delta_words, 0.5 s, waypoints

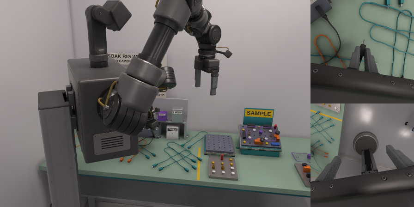R 197 324 1106, 0 100 0, 35 0 -94, 110. L -2 778 1628, 29 94 19, 56 0 -83, 12. Base. Camera 883, 0 33 94, 100 0 0

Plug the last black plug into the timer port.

R right 0 L right 76 down 28 away 47 tipaway 11 ccw 33 tipright 9 close 12 B500500500
